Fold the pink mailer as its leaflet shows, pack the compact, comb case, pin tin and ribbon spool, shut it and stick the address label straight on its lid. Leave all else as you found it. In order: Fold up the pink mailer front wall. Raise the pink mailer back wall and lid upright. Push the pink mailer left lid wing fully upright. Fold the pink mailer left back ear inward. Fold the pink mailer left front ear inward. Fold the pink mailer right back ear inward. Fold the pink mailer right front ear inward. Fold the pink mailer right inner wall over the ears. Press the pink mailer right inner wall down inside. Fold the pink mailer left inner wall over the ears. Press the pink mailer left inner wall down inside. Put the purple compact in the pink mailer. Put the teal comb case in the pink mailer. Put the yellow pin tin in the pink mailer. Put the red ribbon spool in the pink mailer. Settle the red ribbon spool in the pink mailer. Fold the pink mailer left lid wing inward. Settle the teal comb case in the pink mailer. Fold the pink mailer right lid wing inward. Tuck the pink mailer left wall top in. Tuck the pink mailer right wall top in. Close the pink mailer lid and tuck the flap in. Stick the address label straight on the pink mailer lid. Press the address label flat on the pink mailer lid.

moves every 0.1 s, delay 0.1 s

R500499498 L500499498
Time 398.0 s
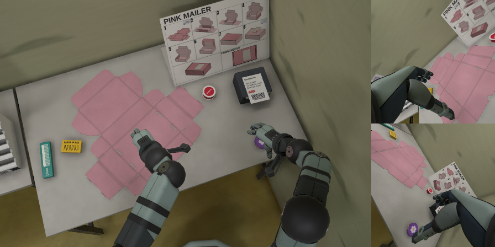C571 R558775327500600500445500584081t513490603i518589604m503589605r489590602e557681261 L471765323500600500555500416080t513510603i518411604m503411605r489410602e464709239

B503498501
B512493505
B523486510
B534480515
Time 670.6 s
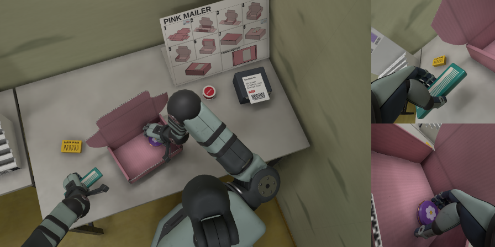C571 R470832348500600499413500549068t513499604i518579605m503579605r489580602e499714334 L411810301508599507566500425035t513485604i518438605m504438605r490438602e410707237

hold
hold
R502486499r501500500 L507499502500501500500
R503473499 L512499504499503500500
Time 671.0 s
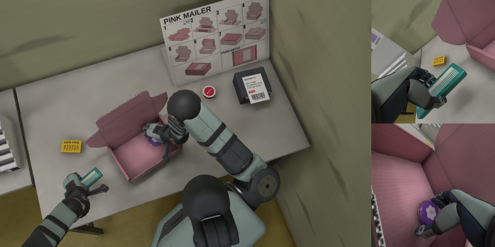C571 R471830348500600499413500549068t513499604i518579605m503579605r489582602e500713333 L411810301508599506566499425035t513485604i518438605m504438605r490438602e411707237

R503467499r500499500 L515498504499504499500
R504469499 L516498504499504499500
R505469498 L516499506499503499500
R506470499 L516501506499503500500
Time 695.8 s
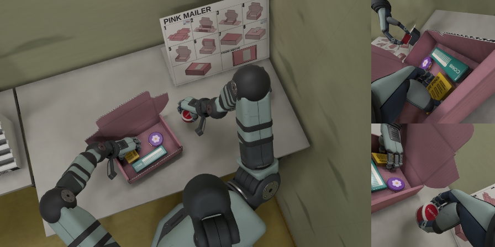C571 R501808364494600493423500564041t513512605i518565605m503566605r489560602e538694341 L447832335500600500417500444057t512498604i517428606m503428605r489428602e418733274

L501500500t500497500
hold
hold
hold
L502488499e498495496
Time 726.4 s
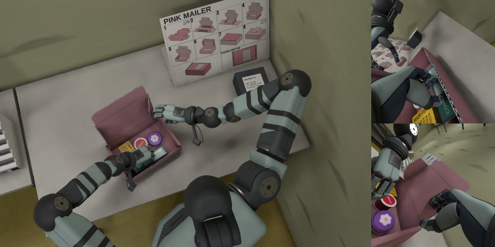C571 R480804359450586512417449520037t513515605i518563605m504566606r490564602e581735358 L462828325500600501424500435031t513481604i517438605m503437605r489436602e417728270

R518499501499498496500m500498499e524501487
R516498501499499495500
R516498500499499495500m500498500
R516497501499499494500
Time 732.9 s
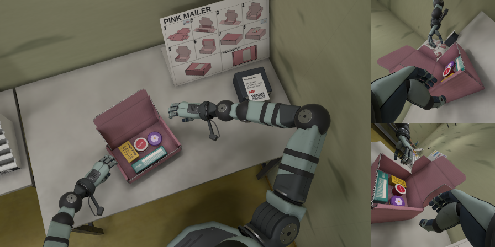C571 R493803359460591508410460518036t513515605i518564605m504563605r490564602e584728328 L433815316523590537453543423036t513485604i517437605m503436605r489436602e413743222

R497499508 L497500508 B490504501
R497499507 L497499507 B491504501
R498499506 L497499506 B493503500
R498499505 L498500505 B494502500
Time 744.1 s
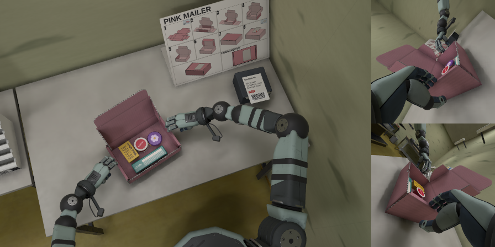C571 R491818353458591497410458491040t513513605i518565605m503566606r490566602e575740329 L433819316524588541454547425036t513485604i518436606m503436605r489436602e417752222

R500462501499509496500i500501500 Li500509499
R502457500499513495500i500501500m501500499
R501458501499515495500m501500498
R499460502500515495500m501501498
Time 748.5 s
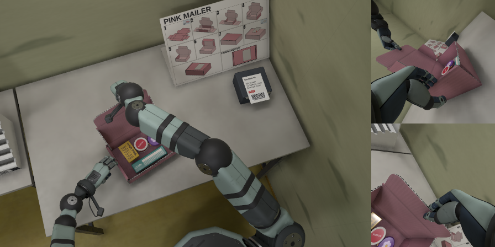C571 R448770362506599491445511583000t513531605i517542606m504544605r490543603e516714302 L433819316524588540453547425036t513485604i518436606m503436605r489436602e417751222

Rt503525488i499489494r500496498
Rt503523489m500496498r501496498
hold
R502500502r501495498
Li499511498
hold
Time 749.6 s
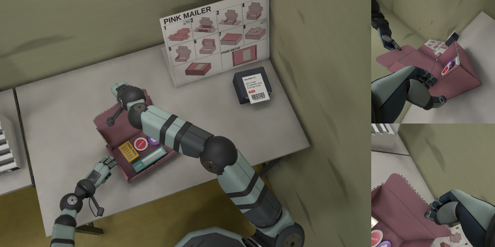C571 R449770361500600500445500583000t513534604i517544605m503545604r489545603e523708302 L433819316524588540453547425036t513485604i518436605m503436605r489436602e417751222

R506502497511500508500
R505503498511500508500t502522490r501494497
R506503497511501508500
R507504497511501507500
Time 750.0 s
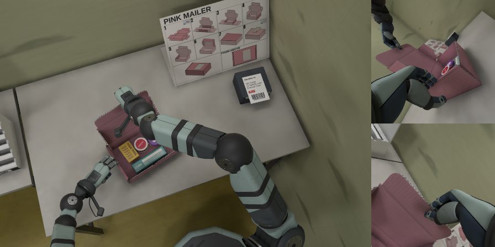C571 R450770359489598517446480582000t513534604i517544605m503545605r489545603e529702302 L433819316524588540453547425036t513485604i517436605m503436605r489436602e417751222

R507505497512501507500 L501515498
R506506497512501508500
R506506496511501508500 Li500512499
R506507497510501507500
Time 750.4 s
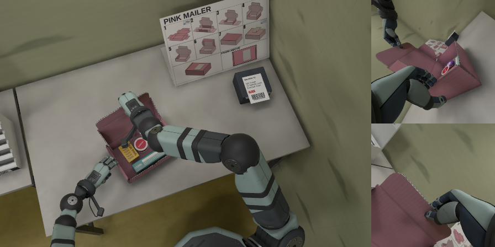C571 R451770357478592533450460577000t513535604i517545605m503546605r489546603e531700301 L433819316524588540453547425036t513485604i517436605m503436605r489436602e417752222

R504506499506500504500t502521491i499487494r502492496 Li500513499
R502506501502500501500
hold
hold
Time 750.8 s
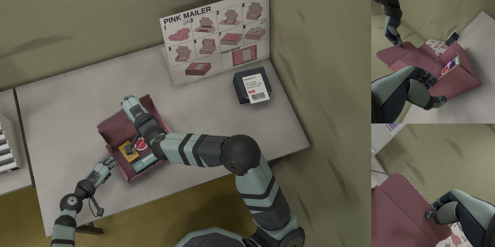C571 R452770356473587540452451573000t512535604i514545605m503546605r490546603e530700300 L433819316524588541453547425036t513485604i518435606m503436605r489436602e417752222

R504508501504501503500 Li499514498
R505510499509501506500
R506512498511501507500
R506514498511501507500t502520491i503485494
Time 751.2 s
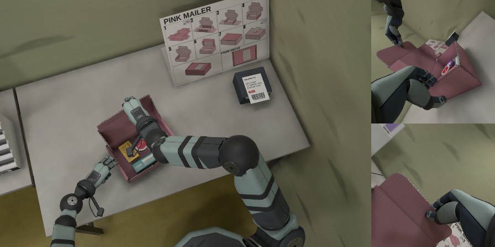C571 R453770355468582548455442568000t512535604i514545605m503546605r490547603e528701300 L433819316524588541453547425036t513485604i517436606m503436605r489436602e417752222

R506517499510501507500
R506519499510501507500 Li500514497
R506521500510501506500
R505521500510500506500t503520490i503485494m501493497r500495498 Li500515497
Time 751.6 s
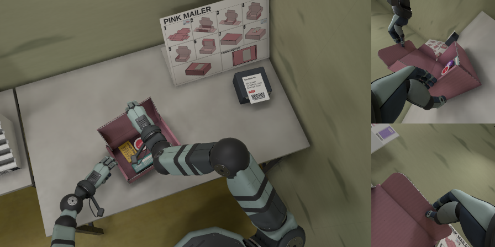C571 R454773353460568561463427557000t512536604i514546606m503547605r490547603e522707301 L433819316524588541453547425036t513485604i517435606m503436605r489436602e417752222

R504517501
L501515499
hold
Ri494485493
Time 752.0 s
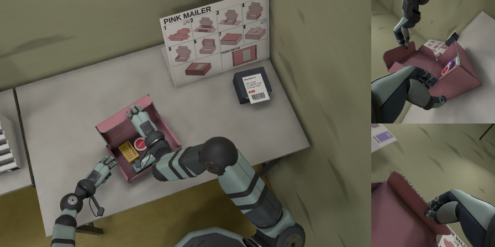C571 R455776353456561566466421551000t515535604i522545606m504546605r489546603e519712302 L433819316524588541453547425036t513485604i517437605m503436605r489436602e417752222

R500506502500501500500 Li500514498
R501510501501501501500i494484492
R501513499503500502500
R502515500504500503500
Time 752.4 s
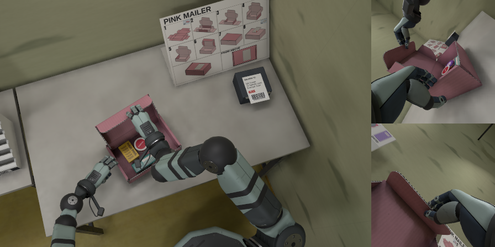C571 R455777353456559567468419550000t514535604i518545606m504546605r489546603e517716304 L433819316524588541453547425036t513485604i518436605m503436605r489436602e417752222

R502516501504500503500t501522490i500486494
R501516501504500503500e500534519
R501515502504500503500e505537523
R501512502502501502500i498484493
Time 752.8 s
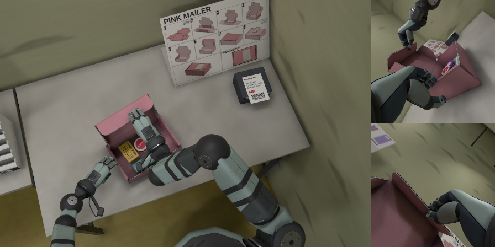C571 R455781352453551572472414543000t513535604i519545606m503546605r489546602e518728312 L433819316524588541453547425036t513485604i518436605m503436605r489436602e417752222

hold
hold
hold
R500500501495500497500t500512496i498491497m500497499r500498499
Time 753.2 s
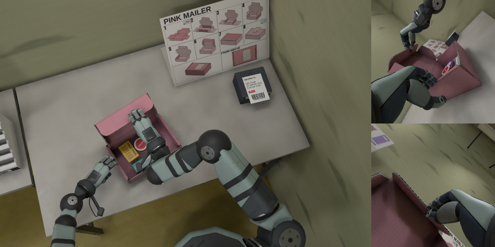C571 R455782353452549573473413541000t514535604i519546606m503547605r489546602e518731313 L433819316524588541453547425036t513485604i518436605m503436605r489436602e417752222

R500495501492500495500t500499500i501500500m500499500r500499500
R500494500490500494500i500501500m500501500r500501500
R500495501490500494500
R500496501491499494500t500500499i500501500m500502500r500502500
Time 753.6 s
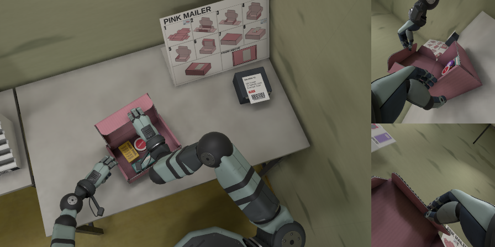C571 R455779353456559567468419550002t514532605i519547606m503547605r489547603e519716306 L433819316524588541453547425036t513485604i518437605m503436605r489436602e417752222

R499497501491499494500t500499500i500501500m500502500
R499498502491499494500t500495500i500505500m500506500r500504500
R499498503491499494500t499492500i500510499m500508500r500507499
R499499503491499494500t499489500i499511498m500510500r501507499
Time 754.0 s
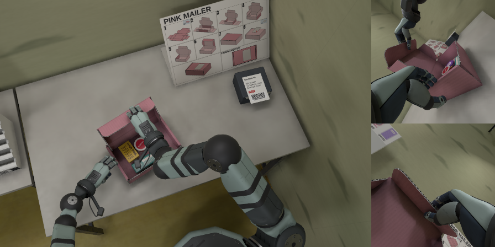C571 R455778353460571559461429559009t514530605i519551606m503552605r489550603e523707302 L433819317524588541453547425036t513485604i518437605m503436605r489436602e417751222

R499501502492499494500t499488500i499510499m500510500r501508500
R499502502492499494500t500488500i499509500m500511500r500510500
R499501501492499495500t500489500i500509501m500511500r500510500
R499502501492499494500t500489500i500510500m500511500r500511500
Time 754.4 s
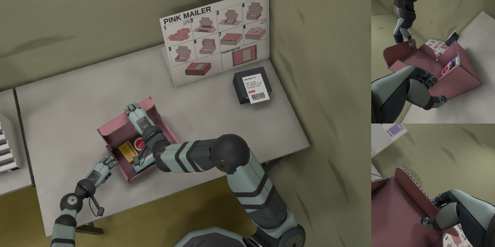C571 R454779353466579550455439565032t513518605i518562605m503563605r490559602e525704302 L433819317524588541453547425036t513485604i518437605m503436605r489436602e417751222

R499503502492499494500t500489500i500510500m500511500r500513500
R499505502492499494500t500488500i500511500m500511500r500514500
R499507501491499494500t500488500i500511500m500511500r500512500
R499507501491499495500t500488500i500511500m500511500r500511500
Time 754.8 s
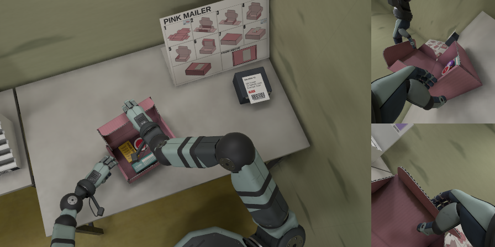C571 R454781353473588538449453572064t513502605i518577606m503579605r490577602e528703302 L433819317524588541453547425036t513485604i518437605m503436605r489436602e417751222

R500507502492499495500t500490499i500510499m500509500r500511500 Li499513498
R500508502492499494500t500493499
R501509501492499494500
R501508501492499494500
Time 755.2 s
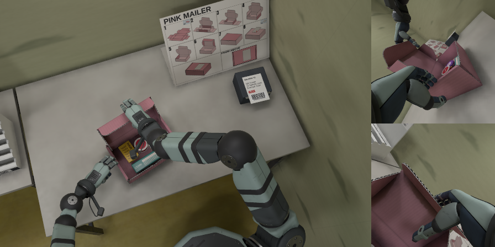C571 R454784353480594527444467576081t513490603i518588605m503590605r490590602e529703304 L433819316524588541453547425036t513485604i517437605m503436605r489436602e417751222

R502508500493499494500
R503505496495499496500
R505502494497500498500
R506500492498500499500
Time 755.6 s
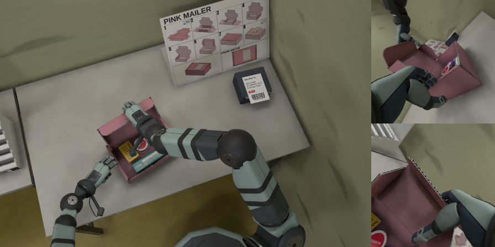C571 R455787351486597518441477578081t513489603i518588605m503590605r490590602e530703304 L433819316525588541453547425036t513485604i517437605m503436605r489436602e417751222

R506500491
R506500491i500502499
R506501490499500499500
R507501490
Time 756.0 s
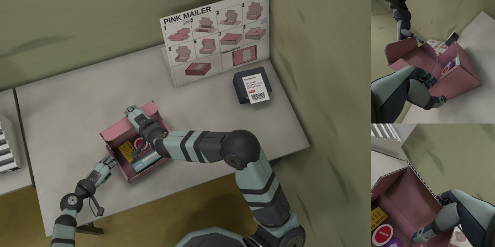C571 R458786347487598517441479578081t513489603i518588604m503590605r490590602e531701303 L433819316524588541453547425036t513485604i517437605m503436605r489436602e417751222

R507502489
R507502490
R507502491499500499500i500503499
R507502491i501503499
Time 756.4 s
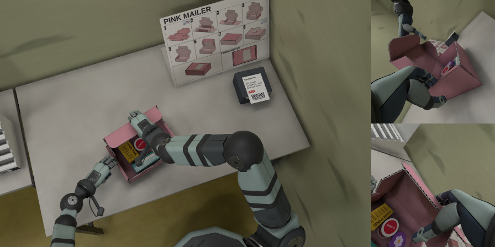C571 R461787342488598516441480578081t513489603i517588605m503590605r490590602e533699302 L433819316524588541453547425036t513485604i517437605m503436605r489436602e417751222

R506502492
R504502496
R502501499
Ri500498501
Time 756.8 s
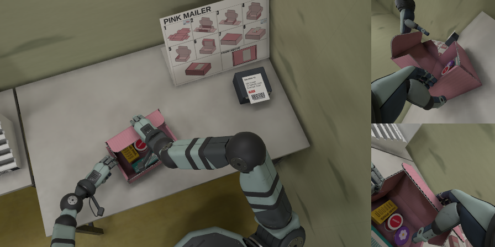C571 R463787340488598515441481578081t513489603i518592603m503590605r490590602e533698301 L433819316524588541453547425036t513485604i517437605m503436605r489436602e417751222

hold
Ri500497501
Ri500497501 Li500512498
R499501500i500497501
hold
Ri500498501
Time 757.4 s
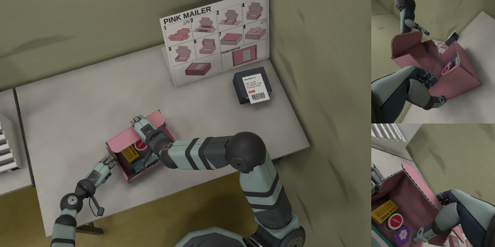C571 R463787339489598515441481578081t513489603i518590604m503590605r490590602e533698301 L433819317524588541453547425036t513485604i518437605m503436605r489436602e417751222

Li500512499
hold
Ri500497501
R502502499499500500500
R505503495
R507504492499500499500 Li499513498
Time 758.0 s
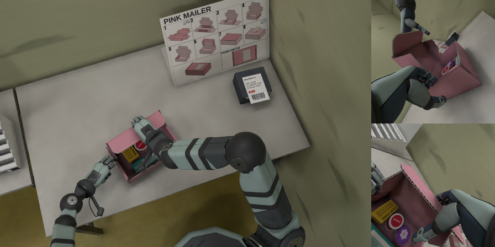C571 R463788338488598515441481579081t513489603i518589604m503590605r490590602e534698301 L433819316524588541453547425036t513485604i518436606m503436605r489436602e417751222

R508504491
R508505491499500499500
R508505492
R507505491
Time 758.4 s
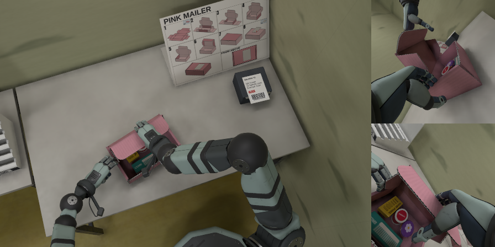C571 R467789334489598514441483579081t513489603i518589604m503590605r490590602e534697300 L433819316524588541453547425036t513485604i518436606m503436605r489436602e417751222

R507505490
R506506490
R506507491
R506508491
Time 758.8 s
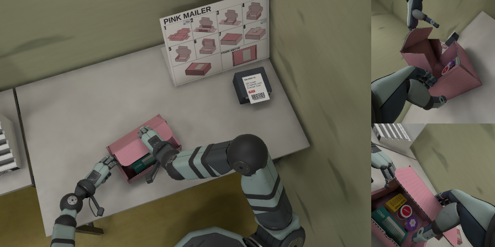C571 R469792330489598514441482579081t513489603i518589604m503590605r490590602e533696299 L433819316524588541453547425036t513485604i518436606m503436605r489436602e417751222

R506508491501499501500e498504500
R505507494m500499500
hold
R501501500
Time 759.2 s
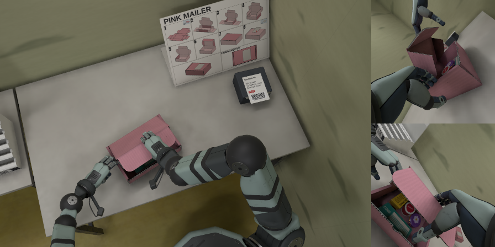C571 R471794327488598515441481578081t513489603i517589604m503590605r490590602e533697299 L433819316524588541453547425036t513485604i518436606m503436605r489436602e417752222

hold
Li499513497
hold
Rm500498500
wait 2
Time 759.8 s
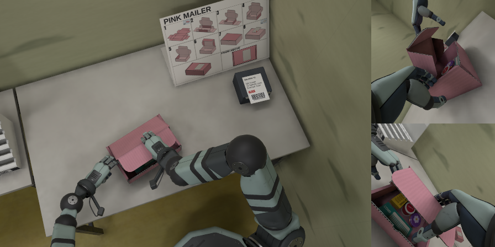C571 R471794327488598515441481578081t513489603i518589604m503590605r490590602e533697299 L433819317524588540453547425036t513485604i517437605m503436605r489436602e417752222

Ri501497500 Li500512498
Rm501499500
Ri500497500 Li500512499
R500500500i500494502
Ri500492503
Ri500491503
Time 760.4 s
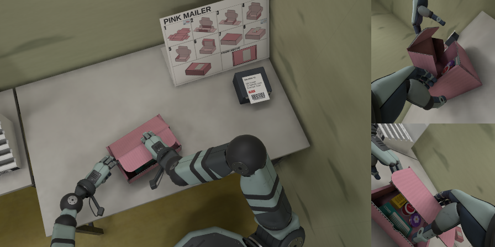C571 R471794327488598515441481578081t513489603i518587604m504589605r490590602e533697299 L433819316524588540453547425036t513485604i518436605m503436605r489436602e417752222

Rm499500500
Rm499501500
hold
Ri499496500
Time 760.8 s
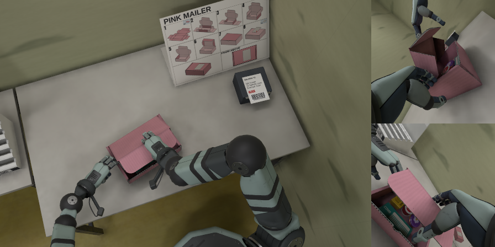C571 R471794327488598515441481578081t513489603i518582606m503590605r490590602e533697299 L433819316524588541453547425036t513485604i518436605m503436605r489436602e417752222

Li499513498
Ri499496501
Ri500495501
hold
Ri500496501
Ri500498500
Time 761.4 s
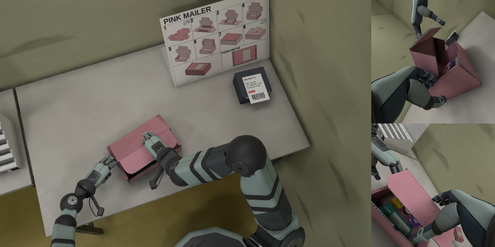C571 R471794327488598515441481578081t513489603i517581606m503590605r490590602e533697299 L433819316524588541453547425036t513485604i518436605m503436605r489436602e417752222

hold
Ri500497501
Ri500496501
hold
Ri500498500
Li499514498
Ri500500499
Ri500499500 Li499514498
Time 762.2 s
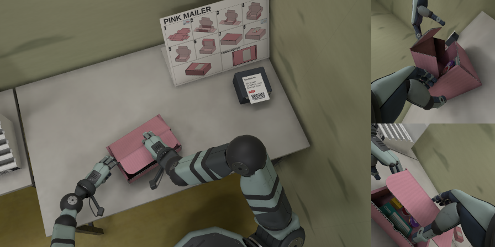C571 R471794327488598515441481578081t513489603i517580606m503590605r490590602e533697299 L433819316524588540453547425036t513485604i517436605m503436605r489436602e417752222

Ri500499500 Li499514498
Ri500498501 Li500513498
Ri500497501 Li500513498
Li500513498
Li500513498
Li499513498
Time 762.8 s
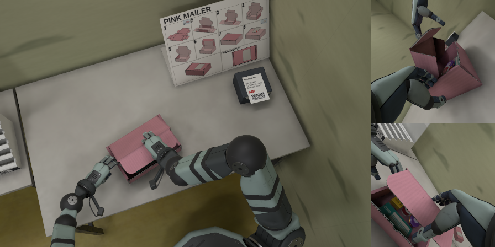C571 R471794327488598515441481578081t513489603i517581606m503590605r490590602e533697299 L433819316524588541453547425036t513485604i517437605m503436605r489436602e417752222

Li499513498
Li499513498
Li500513499
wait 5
Ri499498500 Li499513497
hold
hold
hold
Ri500497501
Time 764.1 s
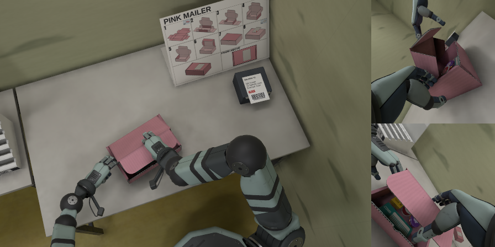C571 R471794327488598515441481578081t513489603i517581606m503590605r490590602e533697299 L433819316524588541453547425036t513485604i518437605m503436605r489436602e417752222

Li500512498
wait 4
Ri501498500
Ri501499500
hold
hold
Ri500499500
hold
Ri500499500
hold
Ri499499500
hold
R501502499499500499500i499498500
R503504495496500497500i500497501
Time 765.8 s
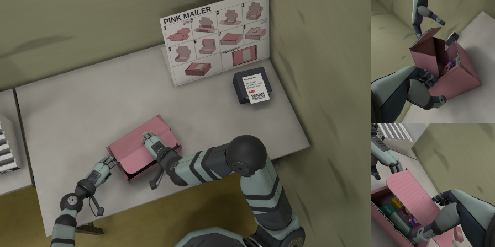C571 R471794327489598515441481578081t513489603i517581606m503590605r490590602e533697299 L433819317524588541453547425036t513485604i518436605m503436605r489436602e417752222

R505506492494500495500
R505508492494500495500i500496501
R504508493495500496500
R502505497497500497500 Li499512498
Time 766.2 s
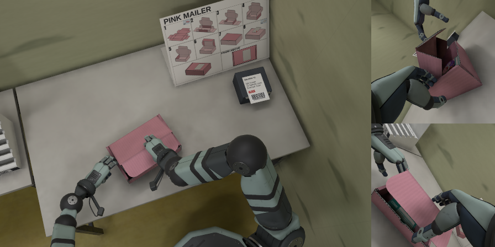C571 R473796324494599508440490579081t513489603i517582606m503590605r490590602e533697299 L433819317524588541453547425036t513485604i518436605m503436605r489436602e417752222

R501502499i501496501
hold
hold
hold
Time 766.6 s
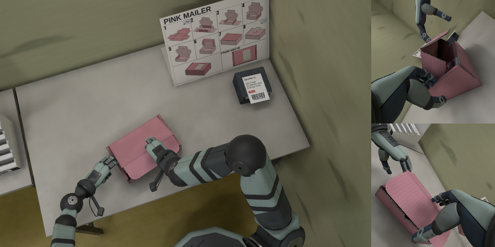C571 R473797323497600506440493580081t513489603i517580606m503590605r490590602e533697299 L433819316524588540453547425036t513485604i517436605m503436605r489436602e417752222

R500501501t500502501i500497501m500499500
R499502503500500501500t500509501i500502500m500496500r500496500
R498504505501501502500t500510501i500504499m500492500r500493500
R497503507502501502500i500505498m500490500r500490500
R497503507502500502500t500505500i500504499m500490500r500490500
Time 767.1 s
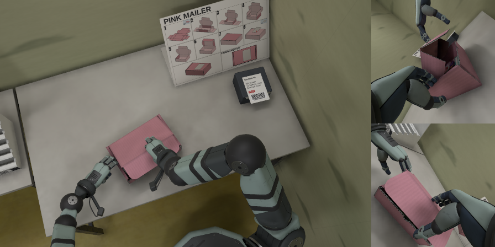C571 R473798324495600507441491580072t513498604i518583606m503584605r490584602e532698300 L433819316524588540453547425036t513485604i517436605m503436605r489436602e417752222

R497502506502500502500t500505500m500495500r500496500
R498502505502501502500i500502499m500500501 Li500513499
R498503505502501502500t500507501i500498501m500501501
R498503505502500502500
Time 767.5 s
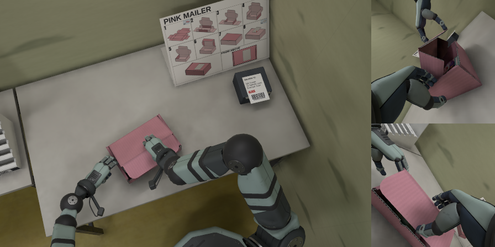C571 R471799326492599510441487580067t513503604i517585605m503579605r490578602e531699300 L433819316524588541453547425036t513485604i517436605m503436605r489436602e417752222

R499505504503500502500t500508500i500496501m500497500r500498500
R499506503504500503500
R500507502504500503500
R500508502503500503500t500505500i500498500m500497500r500498500
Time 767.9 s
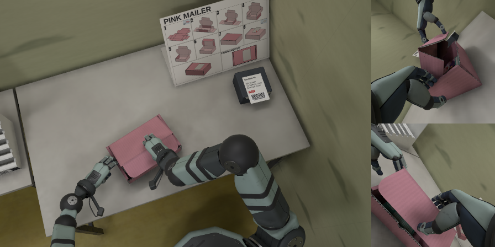C571 R471800328488598515442481579059t513508605i517581606m503577605r490577602e528701300 L433819316524588541453547425036t513485604i518436606m503436605r489436602e417752222

R499508503503500502500i500498500m500497500r500497500
R499507505503500502500t500506500i500498500m500497500 Li500513497
R499507505
R499508504501500501500
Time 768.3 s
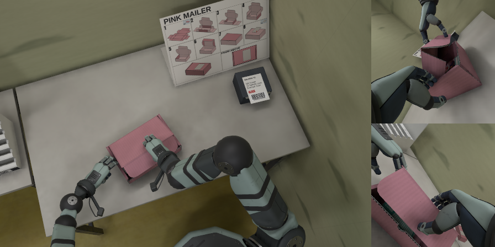C571 R470803328485597519443476578057t513508605i517578607m503575605r490574602e526704301 L433819316524588541453547425036t513485604i518436606m503436605r489436602e417752222

R498507505
R498507506
R498507506 Li499513498
R498507505
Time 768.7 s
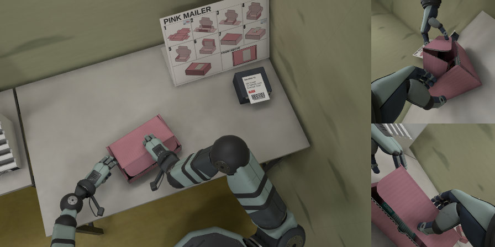C571 R469805330485597520443475578057t513507605i517578607m503575605r490574602e524706302 L433819316524588541453547425036t513485604i518436605m503436605r489436602e417752222

R498506504
R499504503
Li500514498
hold
